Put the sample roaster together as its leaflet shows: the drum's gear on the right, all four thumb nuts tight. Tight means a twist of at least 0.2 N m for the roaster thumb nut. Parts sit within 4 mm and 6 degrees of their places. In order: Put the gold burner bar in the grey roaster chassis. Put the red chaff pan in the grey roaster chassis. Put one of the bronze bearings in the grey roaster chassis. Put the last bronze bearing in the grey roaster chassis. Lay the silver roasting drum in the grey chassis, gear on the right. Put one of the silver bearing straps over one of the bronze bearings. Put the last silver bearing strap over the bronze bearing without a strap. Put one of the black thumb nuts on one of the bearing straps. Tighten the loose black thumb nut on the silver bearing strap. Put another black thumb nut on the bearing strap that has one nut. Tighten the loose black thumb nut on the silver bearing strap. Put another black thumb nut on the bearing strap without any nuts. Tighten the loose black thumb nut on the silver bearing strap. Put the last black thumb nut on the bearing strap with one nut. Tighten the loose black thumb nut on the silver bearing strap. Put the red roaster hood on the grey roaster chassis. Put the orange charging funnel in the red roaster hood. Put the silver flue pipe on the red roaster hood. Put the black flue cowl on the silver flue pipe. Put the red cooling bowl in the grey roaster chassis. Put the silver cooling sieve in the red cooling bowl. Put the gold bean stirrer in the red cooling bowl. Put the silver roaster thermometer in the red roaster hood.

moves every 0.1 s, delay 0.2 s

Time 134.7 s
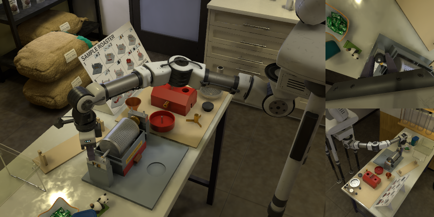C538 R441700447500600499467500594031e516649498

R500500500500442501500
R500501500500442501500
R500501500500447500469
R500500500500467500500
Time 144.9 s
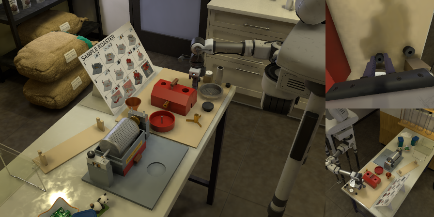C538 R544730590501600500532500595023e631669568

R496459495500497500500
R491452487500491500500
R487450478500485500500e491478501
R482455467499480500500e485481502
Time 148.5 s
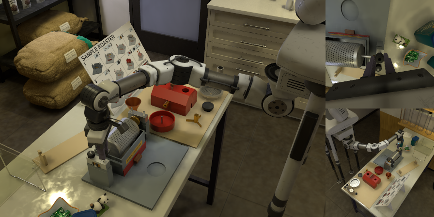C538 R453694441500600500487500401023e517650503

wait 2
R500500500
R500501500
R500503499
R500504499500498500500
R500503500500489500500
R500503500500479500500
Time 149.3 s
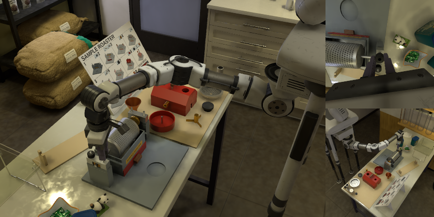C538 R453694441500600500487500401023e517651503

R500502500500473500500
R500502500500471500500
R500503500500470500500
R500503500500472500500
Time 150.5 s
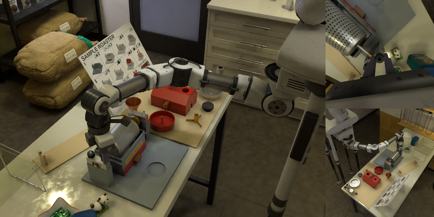C538 R453698440500600499550500413023e517653504

R500501500500546500500
R500501500500556500500e500502500
R501501500499557500500
R501501499499557500500
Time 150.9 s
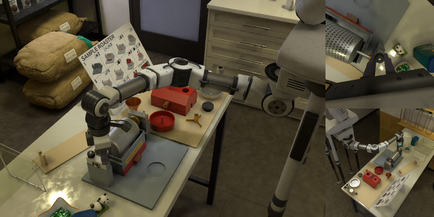C538 R453699441499600500517500401023e517653504

R501501499499558499500
R500501499499558499500
R500501499499558499500
R500501499500557500500
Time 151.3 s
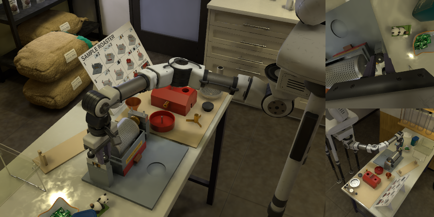C538 R453699441499600500435499424023e517653504

R500501499500557500500
R500501499499558500500
R500501500499558500500
R500501500500558500500
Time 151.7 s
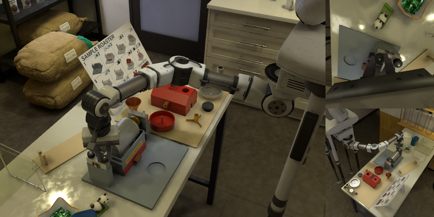C538 R453699441500600500400500500023e517652504

R500501500500558500500
R500501500499557500500
R500501500500557499500
R500501500500558499500e500500499
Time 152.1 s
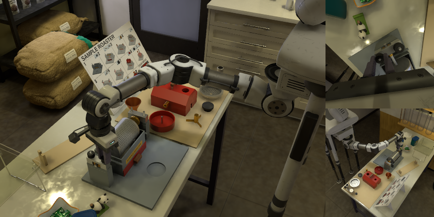C538 R453699441499600500436500577022e517650504

R500501500499558500500
R500501500499558500500
R500501500499558499500
R500501500499557499500
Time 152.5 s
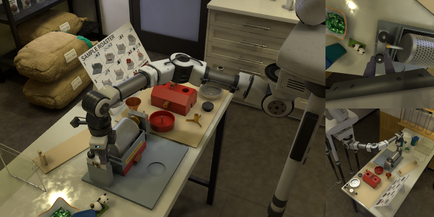C538 R453699441499600500518500598022e518649504

R500502500499557500500
R500502500499558500500
R500502500499558499500
R500502500499558499500
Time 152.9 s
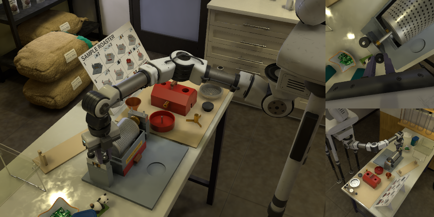C538 R453699441499600500587501550022e518646504

R500502500499554500514
R500502500500533500509
R500502500500511500500
hold
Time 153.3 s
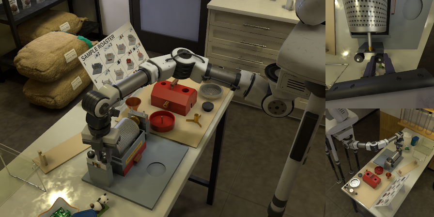C538 R453699441499600500595500467022e519644504

R500499500500500500500
hold
R500500500500496500500
R500500500500477500500
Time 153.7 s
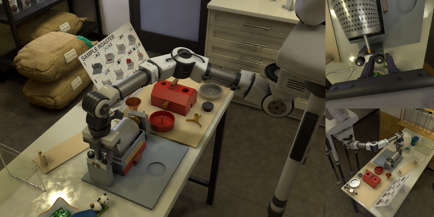C538 R453700441499600500591500458031e519643504

R500500501500456500500
R500500501500446500500
R500500500500444500500
R500500500500444500500
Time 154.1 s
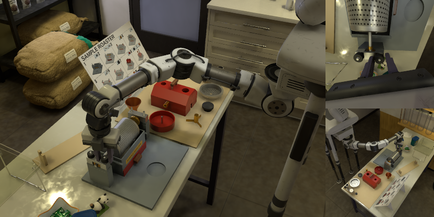C538 R454700441500600500600500491031e518644504

R500500500500445501500
R500500500500445501500
R500500500500444500500
R500500499500444500500
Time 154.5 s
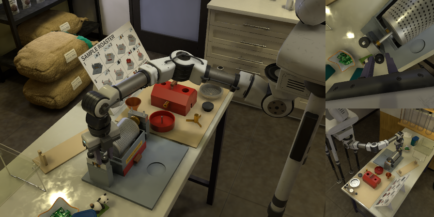C538 R453699441500600499573501568031e518647505

R500500500500444501500
R500500500500445501500
R500500500500445500500
R500500499501444500500
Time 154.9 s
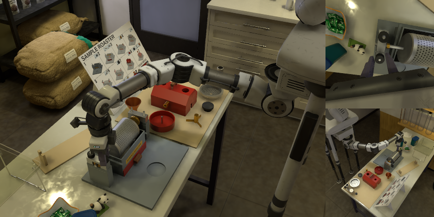C538 R453699441500600499497501600031e518649505

R500500500500444501500
R500500500500445501500
R500500501500445500500
R500499500500444500500
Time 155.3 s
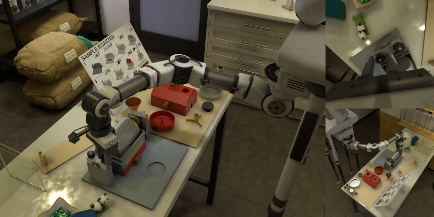C538 R453699441500600499424500565031e517650505

R500500500500444500500
R500500500500444501500
R500500499500445501500
R500500500501445500500
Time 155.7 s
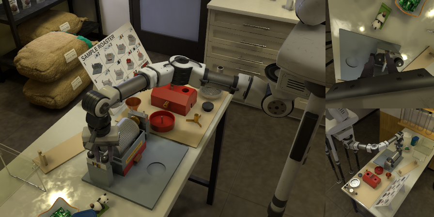C538 R454699441500600499401500486031e517652505

R500500500501444500500
R500500500500444500500
R500500500500445500500
R500500500500445500500
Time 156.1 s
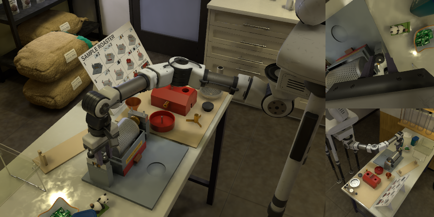C538 R453699441500600500445499417031e517653504

R500500500500448501469
R500500500500466501500
R500500500500486500500
hold
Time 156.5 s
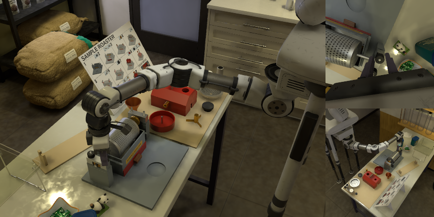C538 R454699441500600499523499403031e517654505

hold
hold
hold
R500500500500524500500e498503498
R500500500500547500500
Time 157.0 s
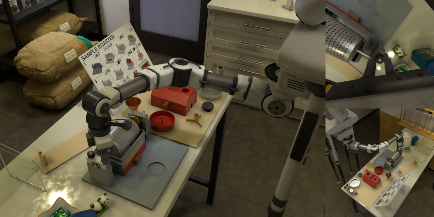C538 R454699441500600499535499406022e517654505

R500500500500555499500
R500500500500556499500
R500500500500556500500
R500500500500556500500
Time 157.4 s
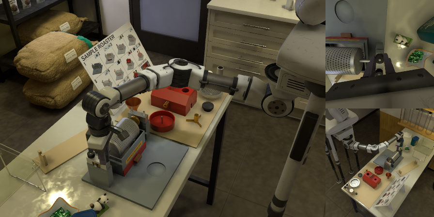C538 R454699441500600500469499405022e517654505

R500500500499556499500
R500500500499556499500
R500499500500556500500
R500499500500556500500
